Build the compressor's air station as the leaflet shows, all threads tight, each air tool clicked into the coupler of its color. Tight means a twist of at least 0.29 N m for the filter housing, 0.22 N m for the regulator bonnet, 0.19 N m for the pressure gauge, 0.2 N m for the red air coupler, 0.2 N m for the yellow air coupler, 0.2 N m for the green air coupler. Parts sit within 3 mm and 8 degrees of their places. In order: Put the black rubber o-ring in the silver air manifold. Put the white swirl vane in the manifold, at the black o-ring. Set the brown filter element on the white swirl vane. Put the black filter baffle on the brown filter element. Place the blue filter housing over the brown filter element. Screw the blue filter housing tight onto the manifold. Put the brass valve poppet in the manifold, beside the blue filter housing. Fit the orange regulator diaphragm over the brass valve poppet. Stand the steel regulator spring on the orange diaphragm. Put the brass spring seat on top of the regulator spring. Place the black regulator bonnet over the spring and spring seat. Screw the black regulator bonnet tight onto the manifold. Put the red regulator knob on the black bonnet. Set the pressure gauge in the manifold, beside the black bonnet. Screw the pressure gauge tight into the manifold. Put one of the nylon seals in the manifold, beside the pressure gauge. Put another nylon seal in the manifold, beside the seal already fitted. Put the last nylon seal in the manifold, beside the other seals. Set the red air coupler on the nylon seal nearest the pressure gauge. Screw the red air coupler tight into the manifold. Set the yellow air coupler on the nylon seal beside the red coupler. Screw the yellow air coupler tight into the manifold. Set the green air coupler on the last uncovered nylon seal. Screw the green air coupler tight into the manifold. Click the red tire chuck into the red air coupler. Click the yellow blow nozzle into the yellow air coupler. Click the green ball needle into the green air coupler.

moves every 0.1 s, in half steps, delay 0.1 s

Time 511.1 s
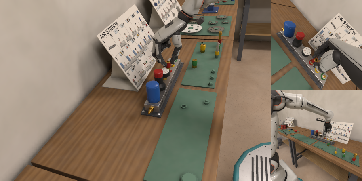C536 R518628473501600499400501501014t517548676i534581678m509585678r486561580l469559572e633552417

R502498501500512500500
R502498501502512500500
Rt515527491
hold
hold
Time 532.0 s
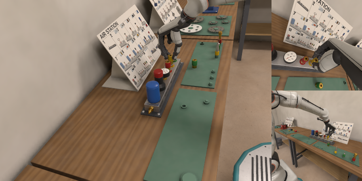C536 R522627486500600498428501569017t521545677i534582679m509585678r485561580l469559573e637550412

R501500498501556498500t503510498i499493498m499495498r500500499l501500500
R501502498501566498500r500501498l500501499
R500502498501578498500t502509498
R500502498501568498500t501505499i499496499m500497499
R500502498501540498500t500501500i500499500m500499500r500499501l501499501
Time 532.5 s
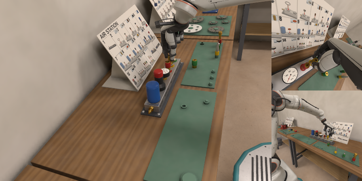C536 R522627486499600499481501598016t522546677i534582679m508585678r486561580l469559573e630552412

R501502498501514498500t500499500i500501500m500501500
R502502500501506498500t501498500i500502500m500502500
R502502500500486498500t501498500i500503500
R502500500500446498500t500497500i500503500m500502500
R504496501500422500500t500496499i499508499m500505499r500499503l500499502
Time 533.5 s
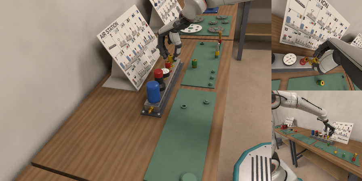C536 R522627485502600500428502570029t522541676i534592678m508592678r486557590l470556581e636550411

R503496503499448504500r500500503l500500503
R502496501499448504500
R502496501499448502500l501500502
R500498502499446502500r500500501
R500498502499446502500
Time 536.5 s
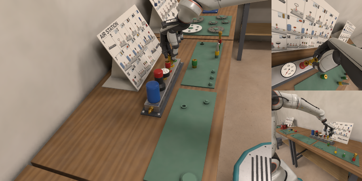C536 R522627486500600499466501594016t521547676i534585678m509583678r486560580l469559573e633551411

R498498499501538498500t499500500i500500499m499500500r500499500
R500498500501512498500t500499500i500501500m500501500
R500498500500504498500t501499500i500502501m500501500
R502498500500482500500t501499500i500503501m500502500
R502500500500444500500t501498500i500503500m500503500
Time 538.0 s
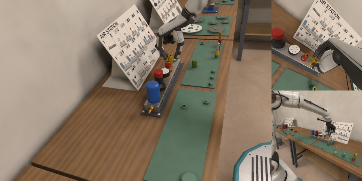C536 R522627485502600501406502534028t521542676i533591678m509591678r486557592l469556583e636551414

R502498501499446502500l501500501
R502498501498442500500
R502498501498434500500
R500500500496434501500t500502500i500498500m500498500
R500500500496456499500t500504500i500496500m500496500
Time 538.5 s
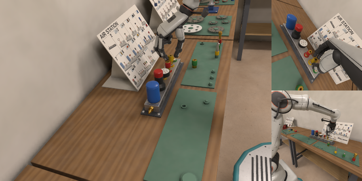C536 R523627485501600502402501479028t522542676i533591678m509591678r486557594l470556584e630554424

R502500500498484499500t500504500i500495500m500496500
R502498500498496500500t500504500i500495500m500495500
R502498500498498500500t500499500i500495500m500496500
R502498500500496500500t500504499i500498499m500499499
R502498500500502500500t501513496i499495498m499496498r500500497l500500497
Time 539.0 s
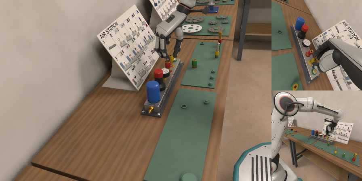C536 R523627485501600501406501465020t522545677i534586678m509586678r486557594l470556584e625557429

R502498500500530500500t502521493i498492496m499493496r500500496
R501498498500558500500t502523492i498490496m499491496r500500496l501501496
R501496498500568500500t502524492i498488496m500491496r500500496l501501496
R501496498502566501500m500491496r500500496
R501496498502560501500r500501496l500501497
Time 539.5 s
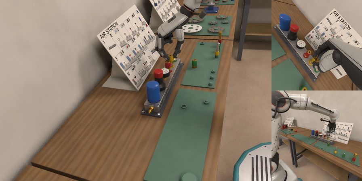C536 R523627485502600499400502504015t521548676i534585677m509585676r486557588l470557579e631553422

R500496498502556501500r500501496l500501497
R500496498502552501500
R500496498504554499500r499501496l500501497
R500498498504552499500
R500498498502552500500t504522493m500491497r499501497l500501497
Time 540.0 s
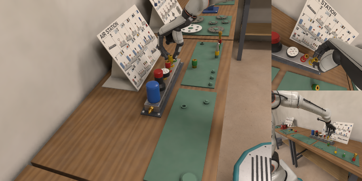C536 R523627485501600499416502554015t520548676i534585677m509585676r486558582l469559574e637550413

R500498500502554500500
R500498500502556500500t504521493i498490497r500502499
R500498500502554500500
R500498500501564498500
R498498500501578498500t504520494m499492497r500502499
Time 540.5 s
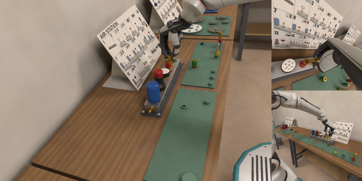C536 R523627486499600498453501588015t521548676i534585678m509585677r486560580l469559572e636550411

R498498500501568498500t502510497i499495498m500496498r500501499
R498498500501538498500t499500500i500501500m501500500r500499500
R500498500501512496500t500499500m500501500
R500498502501504496500t501499500i500502500m500502500
R500498502500502498500t501499500i500502500m500502500
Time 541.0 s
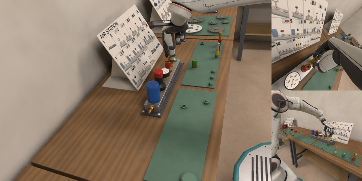C536 R522627486500600499492501600019t520546676i534586678m509586677r486560580l469559572e626553413

R502498500500502500500t501498500i500503500m500503500
hold
hold
Rt500499500i500502500m500502500r500499503l500499502
Rt500499500r500498509l501497507
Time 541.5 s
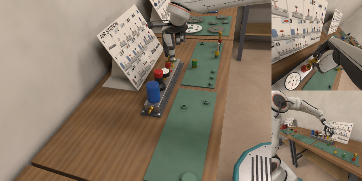C536 R522627486500600499493501600025t521543676i534589678m509589677r486560580l469559572e625553413

Rr500500507l500498505
Rt500499500i499501500r500499504l501498508
R504498501r500500503
Rl501499505
Rr500500503
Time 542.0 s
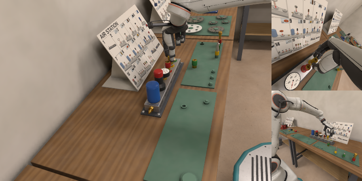C536 R523627486500600499493501600027t521542676i533591678m509591677r486558589l470555582e626553413

Rr499500503l500500502
R502498500500494500500
R502498500500460500500r500499502
R502498500500428500500
R504496499500424502500l501500500
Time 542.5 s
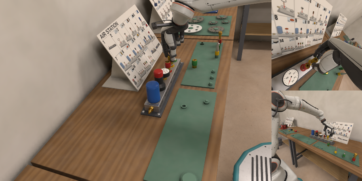C536 R522627486502600499473501596028t521542676i533592678m509591677r486557593l469555585e628552412

R502498500499436502500
R502498501499440502500
R502496501499444502500
R504496501499448502500
R502498501499448502500
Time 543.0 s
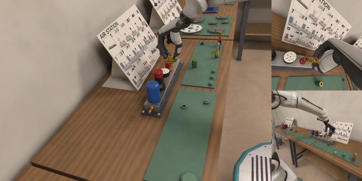C536 R522627485503600500424502565028t521542676i533592678m509591677r486557593l470555585e637550412

R502498501499446504500
R502498500499446504500
R500498500499448502500
R500498500498446500500
R500498500498444500500
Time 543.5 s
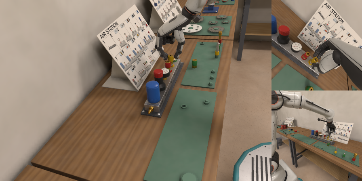C536 R523627485502600501402501520028t521542676i533592678m509591677r486557593l470555585e635551416

R500500502496438501500
R500500500496430501500
R502500500496444501500t500504500i500496500m500496500
R502498500498472499500
R502498500498492499500i500496500
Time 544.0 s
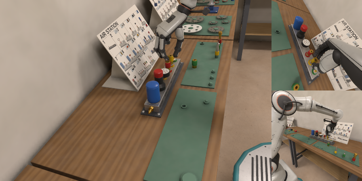C536 R523627485501600502406501467024t521544676i533590678m509589677r486557593l470555585e626556428

R501498498498496500500t500503500i500496500m500496500
R502500500t500499500i500496500
R502500500498498500500t501499500i500501500m500501500
R502500500500514500500t501510497i499497498m500497498r500501498l500500498
R502500500500544500500t502520494i499492497m499493496r500500496l501500496
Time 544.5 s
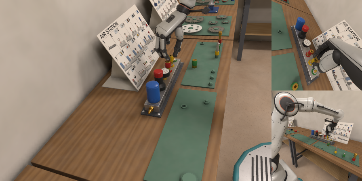C536 R523627485501600501406501465021t521545676i533587678m509587677r486557593l470555585e625557429

R501496498500564500500t503526491i498488496m499488495r500500496
R501496498502566500500r500500496l501501496
R501496498502560501500i498488496m500490496r500500496l501501496
R501494498502556501500r500501496
R501494498502554501500r500501496l500501497
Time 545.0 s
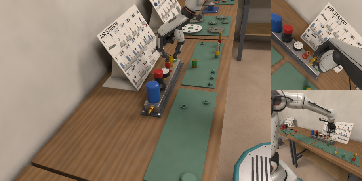C536 R523627486501600499402502520015t521548675i534586677m509585676r486557587l470556578e633552419

R501496498504554501500r499501496l500501497
R501496496504552499500
R499496496502552500500t503523492r499501497l500501497
R500496498502554500500
R500496498502554500500
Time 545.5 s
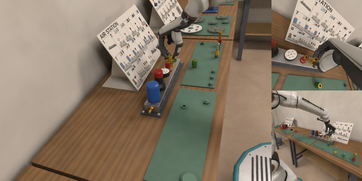C536 R523627486501600498424502565015t521548675i534586677m509585677r486558582l469558574e637550412

R500496498502554500500r500502498l500501499
R500496498502558500500
R498496499501572498500
R498496500501578498500t503519494i498490497m499492497r500501499
R498496500501556498500t501507498i499496499m500497499r499500500
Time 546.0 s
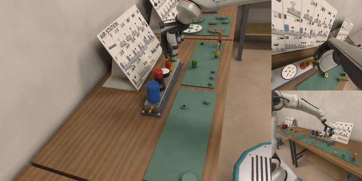C536 R523627486500600498474501596015t521548675i534586677m509585677r486560580l469559573e632551412

R500496500501524498500t500499500i500501500m500501500r500499500
R500496500501508498500i500502500
R500496500500498498500t501499500i500502500m500502500
R502498500500466498500t501499500i500502500m500502500
R502498501500430500500m500502500
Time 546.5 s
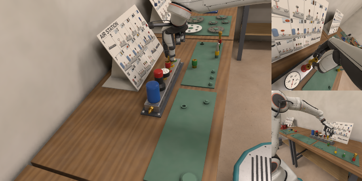C536 R522627486501600499488501599021t521545676i534588677m509587677r486559580l469559573e626553413

R504496501500424502500
R504496501500436502500
R504498499499440502500
R502498501499444502500t500499500m500501500r500500502l500499501
R502498501499446502500r500499503l500499502
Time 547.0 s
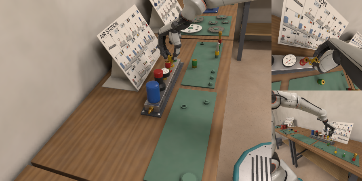C536 R522627485502600499431502573023t521545676i534589677m509589677r486559580l469559573e636550411

R502496501499448502500t500498500i500501500m500501500l501498505
R502496501499448504500m500501500r500499503l501499504
R502498501499446504500t500498501i500502501m500502501r500499508l501499505
R502498501499446502500l500500504
R502498500498446500500r500499505l500500504
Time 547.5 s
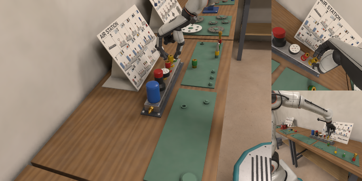C536 R522627485502600501405501530027t521542676i534591678m509591678r486557588l469557579e636551415

R502498500498446500500r500500503
R502500501496438501500r500500503l501500502
R502500501496432501500
R502500501496440501500t500506500i500494500m500495500r500500502l501499502
R502498500498468500500
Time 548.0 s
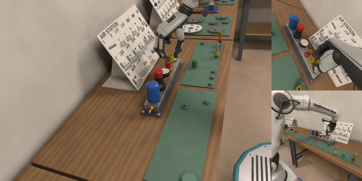C536 R523627485501600502403501474028t521542677i534591678m509591678r486557593l470557583e628555425

R502500500498490499500t500506500i500493500m500495500
R501498498498496499500t500502499i499497499m500499499
Rt501509497i499494498m500497498r500501497l500500498
R501498498500498500500t502516495i498492497m500494497r500500496l501500496
R501498498500512500500t502517495i499491497m500494498r500500496
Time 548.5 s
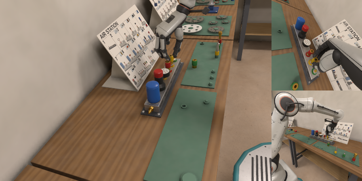C536 R523627485501600501407501465018t521547676i534586678m509586677r486557592l470556583e625557429

R501498498500540500500t502517495i498491497m500493498r500500496l501501496
R501498498500562500500t503519494i498490497m500493497r500500496l501501497
R501496498500566502500i498491497r499500496l501501497
R501496498502560501500t503518494r499501496l500501497
R501496498502556501500m499494498r500501496l500501497
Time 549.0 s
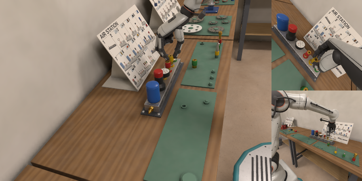C536 R523627485501600499400502508016t520548676i534585678m509585677r486557586l470557577e632553421

R501496498502556501500t503517495r500501496l500501497
R501496498502554500500
R501498498504552499500t504518495r499501497l500501498
R500498498504552499500
R500498498502552500500t504517495r500502499
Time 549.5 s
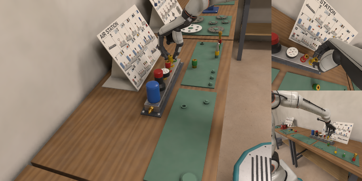C536 R523627485501600499417501556016t520548676i534585678m508585677r486558581l469559573e637550413

R500498498502554500500
R500498500502554500500t504516495r500502499
R500498500502558500500i498491497r499502499
R500498500501570498500t503515495m500495498
R500498500501580498500t502513496i498493498m500496498
